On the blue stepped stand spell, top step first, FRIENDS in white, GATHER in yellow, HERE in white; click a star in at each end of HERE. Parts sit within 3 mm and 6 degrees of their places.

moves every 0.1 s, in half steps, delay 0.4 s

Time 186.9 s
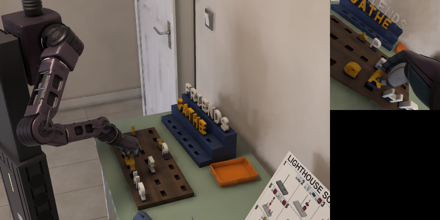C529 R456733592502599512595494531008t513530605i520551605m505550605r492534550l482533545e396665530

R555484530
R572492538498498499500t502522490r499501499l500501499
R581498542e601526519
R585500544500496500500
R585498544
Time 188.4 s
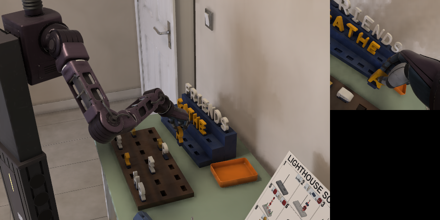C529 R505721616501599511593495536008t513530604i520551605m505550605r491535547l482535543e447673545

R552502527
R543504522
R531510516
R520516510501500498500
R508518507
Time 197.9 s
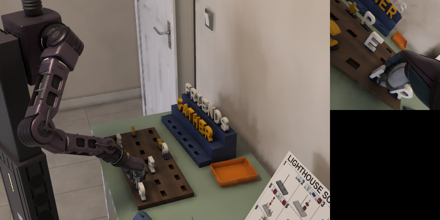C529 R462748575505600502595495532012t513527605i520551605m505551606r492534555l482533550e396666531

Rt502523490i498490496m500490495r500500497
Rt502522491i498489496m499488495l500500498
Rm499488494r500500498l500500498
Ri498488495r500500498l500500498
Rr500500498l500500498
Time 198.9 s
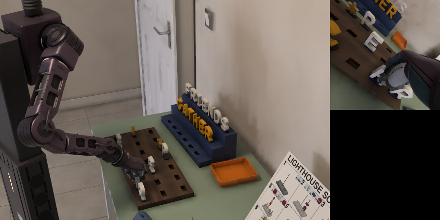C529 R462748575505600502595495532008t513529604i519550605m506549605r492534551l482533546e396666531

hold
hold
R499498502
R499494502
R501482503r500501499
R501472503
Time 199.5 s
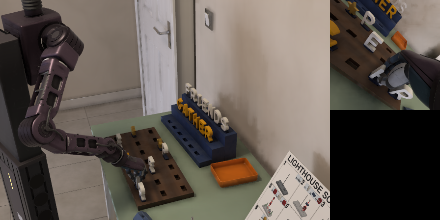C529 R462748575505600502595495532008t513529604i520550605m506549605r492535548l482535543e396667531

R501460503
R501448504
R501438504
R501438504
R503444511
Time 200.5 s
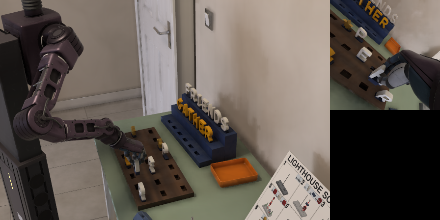C529 R462729576504600502595495532008t513529604i520550605m506549605r492535547l482535543e397656525

R534498591
R534498592500498500500
R535500595
R536502593500498500500
R533500594
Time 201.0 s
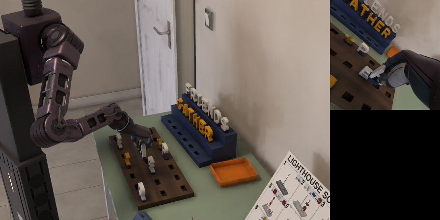C529 R469725593505600502594495532008t513529604i520550605m506549605r492536547l482535543e406665529

R530498598500498500500
R530498598500496500500e551544583
R532498596
R533498594t503522491
R532498592501498498500
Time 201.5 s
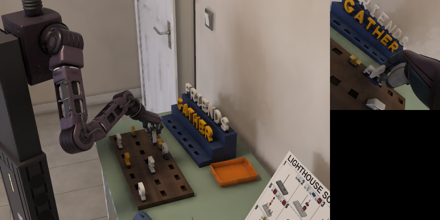C529 R477725614505600502594495533008t513529604i520550605m506549605r492536547l482535543e421684546

R532500592
R532500592502498501500
R532500592502498501500
R532498590
R528498582501498498500
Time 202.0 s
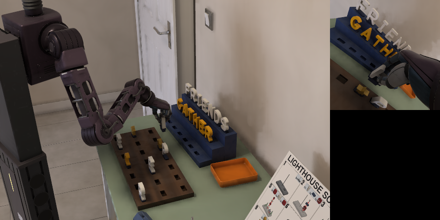C529 R487725641505600501593495536008t514529604i520550605m506549605r492536547l482535543e432694570

R523498574
R517504564500498500500
R515514553
R511530537
R507544525e505496516
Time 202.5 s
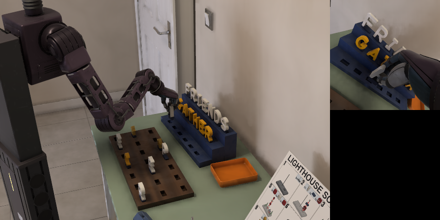C529 R495725664505600502593495537008t514529604i520550605m506549605r492536547l482535543e441695593

R500552513e510496501
R499550504e511496493
R498544499
R500534500
R498524499
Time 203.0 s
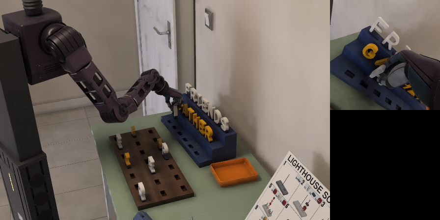C529 R499732675504600501593495538008t514529604i520550605m506549605r492536547l482535543e444693605

R498516499
R498508499
hold
hold
hold
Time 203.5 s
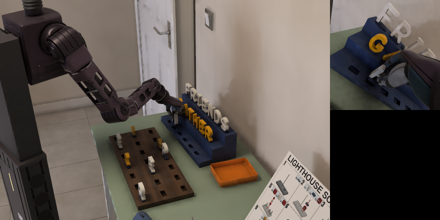C529 R499742675504600502593495538008t514529604i520550605m506549605r492536547l482535543e444693605

hold
hold
R496498501
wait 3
R497500501500496500500
R495502503500492500500
R493504502500492500500
R496504501
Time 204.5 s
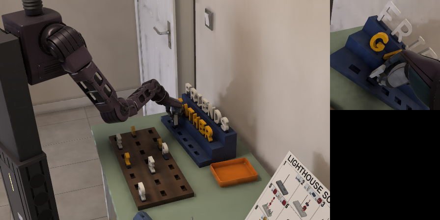C529 R498742675505600502593495538008t514529604i520550605m506549605r492536547l482535543e444693605

R497504501
R497504501
R497506501
R497508501
R497508501
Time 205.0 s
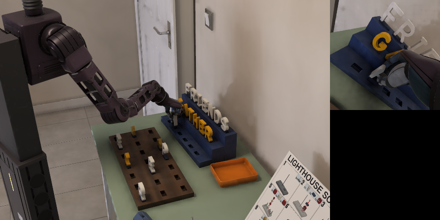C529 R498743675504600502591495542008t514529604i520550605m506549605r492536547l482535543e444693604

R497508501
R498508499
R498508499
R498508499
R497504501
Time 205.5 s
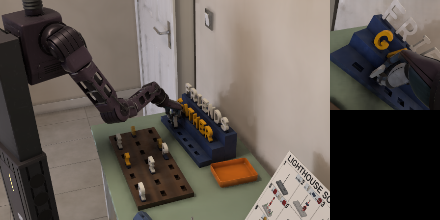C529 R498745675504600502591495542008t514529604i520550605m506549605r492536547l482535543e444693605

R497498501
hold
hold
hold
hold
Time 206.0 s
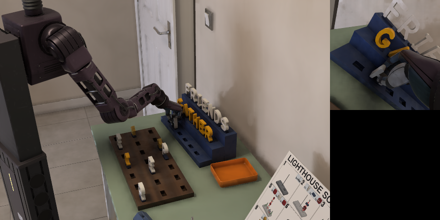C529 R498747675504600502591495542008t514529604i520550605m506549605r492535547l482535543e444693605

hold
Rt501518493i499492497m499491496
R497500501t500507498i500497499m499497499
Rt500499500i500501500m500501500
Rt500497500i500503500m500503500
Rt500495500i500505500m501505500
Rt500493500i500508500m500508500r500498502l500499501
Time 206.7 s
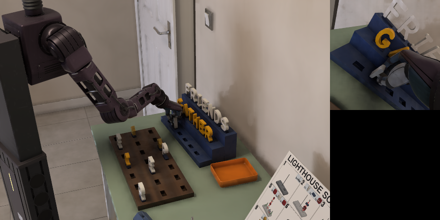C529 R498747675504600502591495542008t514529604i520550605m506549605r492536547l482535543e444693605

Rt499495500i499505500m500506500r500499505l500498505
Rm499503500l500499504
Rm499502500r500500503l500499503
Rm499502500r500501503l501499502
Rl501499502
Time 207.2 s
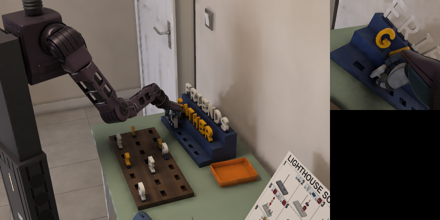C529 R498747675504600502591495542021t514522605i520557605m506555605r492534548l482535543e444693605

Rm499503501r500500503l501499502
hold
Rl500500501
R500490500m500503501r500499501
R500478500m500503501
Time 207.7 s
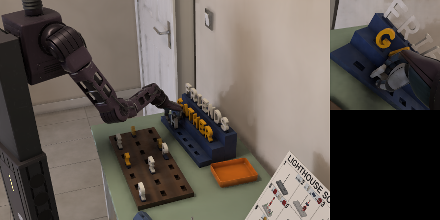C529 R498747675504600502591495542024t513521605i519558605m505556605r492535554l482532548e444693605

R500464500m501503500l500501501
R498454499m501500500
R494450498m500498499
R494450494
R491460476
R487470460
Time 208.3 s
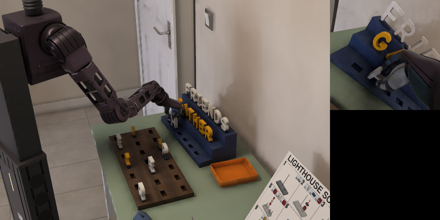C529 R498742675504600502591495542026t513521605i519558605m505559606r492534555l482532550e444693604

R482484444500502500500
R478492430500504500500
R477498421500504500500
R474502416500504500500
R473502414500504500500e480492412
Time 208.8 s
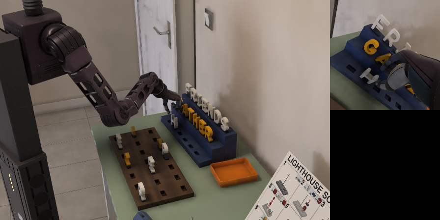C529 R497732671505600502591495542025t513521605i519558605m505558605r492533555l482533550e445693598

R471500413498504499500
R471500413498504499500
R471500413499504502500
R471502411499504502500
R474502410498506499500
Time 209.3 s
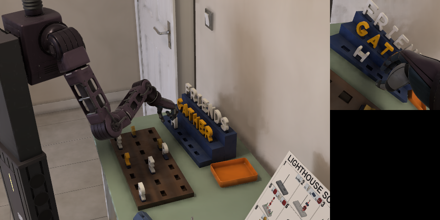C529 R491731652505600503592495539025t513521605i519558605m505557605r492533555l482533550e439694577

R474502410
R473500414500504500500
R473500420500504500500
R475504425e470450436
R479510433498502499500
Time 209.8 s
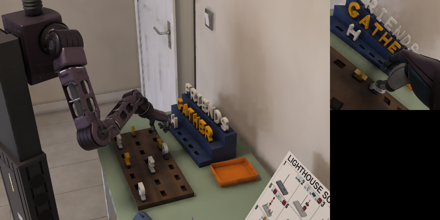C529 R483731626505600502594495535025t513521605i519558605m505557605r492533555l482533550e431688555

R483518442
R486528458500502500500
R490536472
R494538486
R499534497
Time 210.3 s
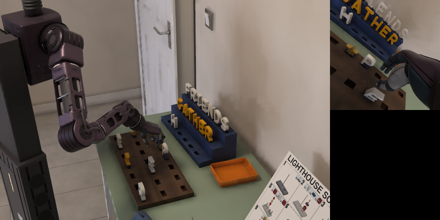C529 R476732605505600502594495532025t513521605i519558605m505557605r492533555l482533550e422676537

R501528503
R501520503
R499512502
hold
hold
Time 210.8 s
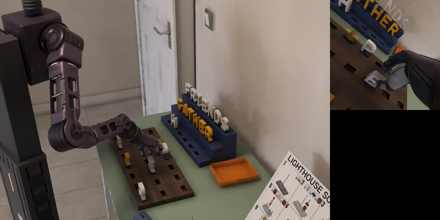C529 R474740597505600502595495532025t513521605i519558605m505557605r492533555l482533550e416674535

hold
hold
hold
R501500503
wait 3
Rt500505500i500495500m500496500
hold
Rt500505500i500495500m500496500
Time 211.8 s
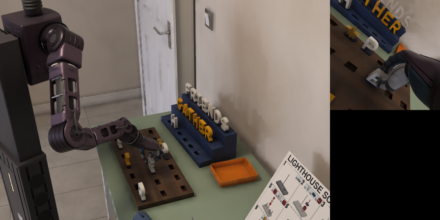C529 R475743597505600502595495532025t513521605i519558605m505557605r492533555l482533550e416676537

Rt500505500i500495500m500496500
Rt500505500i500495500m500496500
Rt500505500i500495500m500496500
Rt500500499i500499500m500495500
Rt501508497i500496498m500497498l500500499
Rt502517494i499492497m500494497r500500498l500500498
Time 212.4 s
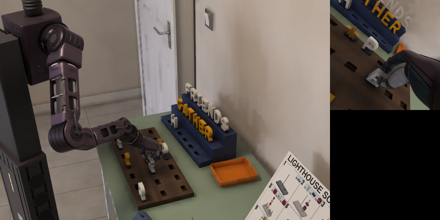C529 R475743597505600502595495532013t513527605i520552606m505552605r492533555l482533550e416676537

Rt502525490i498489495m500492495
Rt502523491r500500497l500500498
Ri498489496l501500498
Rm499491496r500500498
Rr500500498l501500498
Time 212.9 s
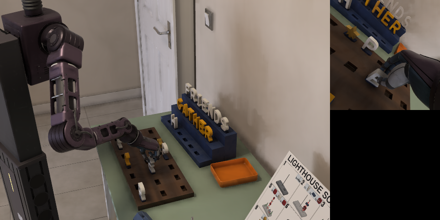C529 R475743597505600502595495532009t513528604i520550605m505550605r492533555l482533549e416676537

hold
R499498502r500500498l500500498
R499494502
R499488502r500500498l500500498
R499478502
R499466504e513482485
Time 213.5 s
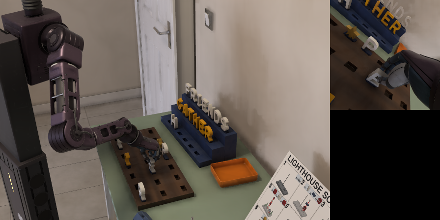C529 R475743597505600502595495532009t513529604i520550605m505550605r492533551l483533546e416676537

R501454504t503521491r499501499l500501499
R501444503
R501440503
R502438507
R504446514i498488495r500501499l500501499
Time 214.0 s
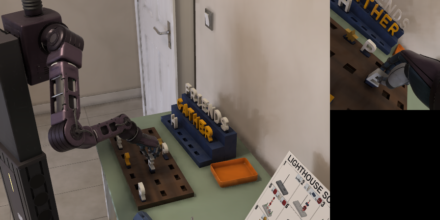C529 R474738598505600502595495532008t513529604i520550605m505550605r492533549l483533544e417674535

R511458526
R518470543500498500500
R524482558
R531492568498498499500e555540551
R537498577
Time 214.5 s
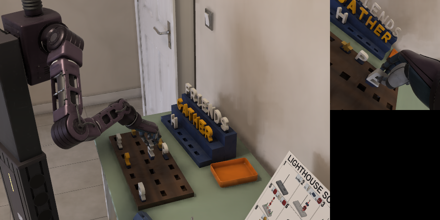C529 R475724599505600502595495531008t513529604i520550605m505550605r491534548l482534543e421668531

R539500584500498500500
R539500590502496501500
R537498587
R537498589500496500500
R537500589
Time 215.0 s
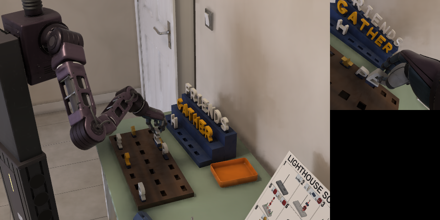C529 R482719613505600501594495533008t513529604i521549605m505550605r492535547l482535542e433676542

R537500589
R536502585500498500500
R534502578
R530500572503498499500
R525502567503498499500
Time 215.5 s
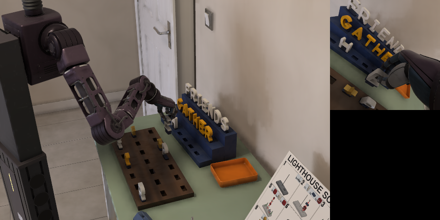C529 R492719636505600501593495535008t513529604i521549605m505550605r492535547l482535542e444687565

R522510555501498498500
R516522541
R509536526500498500500
R502546513
R499548504e494504500
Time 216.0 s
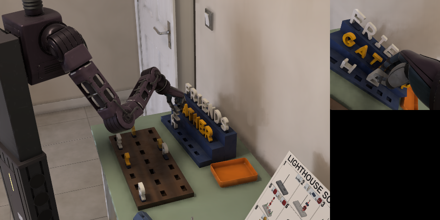C529 R501720656504600502593495537008t513529604i521549605m505550605r492535547l482535542e451690585

R497546501
R498538499
R496530501
R497522501
R497514501
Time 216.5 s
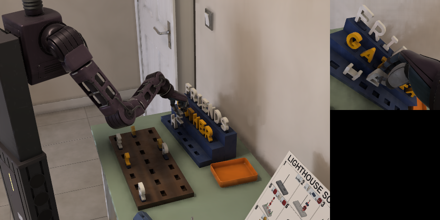C529 R504730662504600501592495538008t513529604i521549605m505550605r492535547l482535542e450690592

hold
Rt504521492i497488495m500490495r500501500
hold
hold
hold
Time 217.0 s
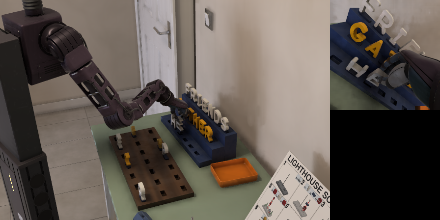C529 R504737662504600502592495538008t513529604i521549605m505550605r492535547l482535542e449691593

hold
hold
hold
hold
R494500500
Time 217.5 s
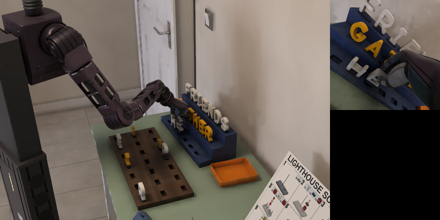C529 R504737662504600502592495538008t514529604i520549605m505550604r492536547l482535542e449691592

R494502500
R496504501
R497504501
R497504501
R499506502
R499508502
R497508501
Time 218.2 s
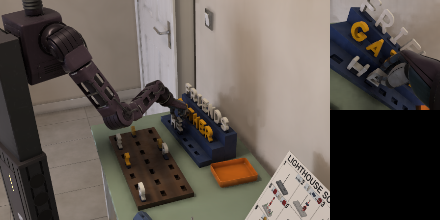C529 R503738662505600502592495538008t514529604i520549605m505550604r492536547l482535542e448692592

R497508501
R497510501
R499508502
R499506502
hold
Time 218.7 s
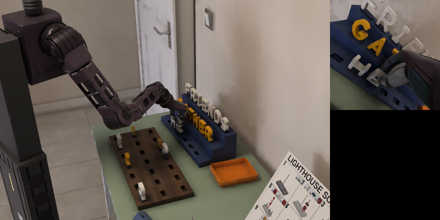C529 R503740663505600502592495538008t514529604i520549605m505550604r492536547l482535542e448692593

R497500501
hold
hold
Rt502522491m499492496
hold
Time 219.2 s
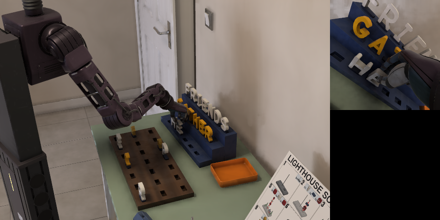C529 R503742663505600502592495538008t514529604i520549605m505550604r492536547l482535542e448692593

R497502501
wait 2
Rt501512496i498493498m500495498
Rt500501500i500499500m500499500
Rt500498500i500502500m500502500
Rt500496500i501504500m500504500
Rt500492500i500508500m500508500r500500501l500499501
Ri500508500m500508501r500500503l500499503
